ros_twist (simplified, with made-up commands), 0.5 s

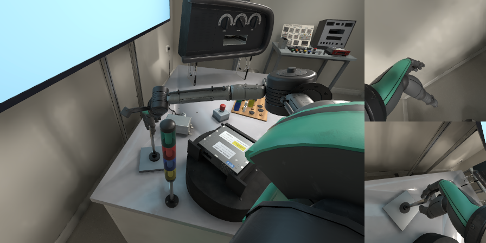R 528 -304 959, -2 -1 -100, 97 -25 -1, 19, tips 15 30 124, 24 63 125, 6 64 125, -10 40 66, -22 39 59. L 449 280 947, -1 0 -100, -82 -57 1, 96, tips 15 12 123, 21 -106 124, 4 -106 125, -13 -107 122, -28 -104 102. Base. Head -42 38. Camera 81 -58 1413, 56 -53 -64, -67 -74 2

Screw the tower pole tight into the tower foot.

right_twist: {linear: {x: 0.000, y: -0.005, z: 0.000}, angular: {x: 0.01, y: 0.00, z: 1.49}}
right_gripper: {position: 0.018}
right_thumb: {thumb_x: 0.000, thumb_y: 0.000, thumb_z: 0.000}
right_index: {index_x: 0.000, index_y: 0.000, index_z: 0.000}
right_middle: {middle_x: 0.000, middle_y: 0.000, middle_z: 0.000}
right_ring: {ring_x: 0.000, ring_y: 0.000, ring_z: 0.000}
right_little: {little_x: 0.000, little_y: 0.000, little_z: 0.000}
left_twist: {linear: {x: 0.000, y: 0.000, z: 0.000}, angular: {x: 0.00, y: 0.00, z: 0.00}}
left_gripper: {position: 0.096}
left_thumb: {thumb_x: 0.000, thumb_y: 0.000, thumb_z: 0.000}
left_index: {index_x: 0.000, index_y: 0.000, index_z: 0.000}
left_middle: {middle_x: 0.000, middle_y: 0.000, middle_z: 0.000}
left_ring: {ring_x: 0.000, ring_y: 0.000, ring_z: 0.000}
left_little: {little_x: 0.000, little_y: 0.000, little_z: 0.000}
cmd_vel: {linear: {x: 0.000, y: 0.000}, angular: {z: 0.000}}
head: {pan: 0.00, tilt: 0.00}
